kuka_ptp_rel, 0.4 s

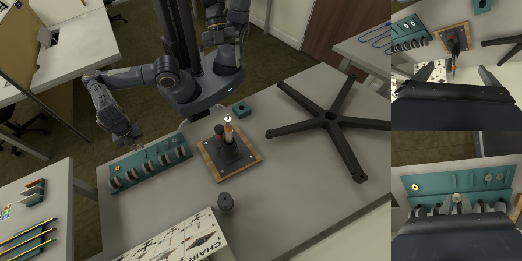R joints 125 70 112 120 -82 98 11, 189 -493 790, 0 0 -100, 21 98 0, 22. L joints -69 7 -3 116 -31 50 46, 281 -70 1013, 44 -29 -85, 55 83 0, 110. Torso joints 405. Base. Camera 737 -421 1426, -56 22 -80, 57 80 -18

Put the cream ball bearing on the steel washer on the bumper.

R: PTP_REL {A1 -6.23, A2 -9.82, A3 7.17, A4 -1.34, A5 11.72, A6 3.03, A7 13.83}
R: GRIP(20.6)
L: PTP_REL {A1 -0.02, A2 -0.07, A3 0.04, A4 -0.26, A5 0.12, A6 0.31, A7 -0.16}
L: GRIP(109.5)
SET_torso({t1 -1.7})
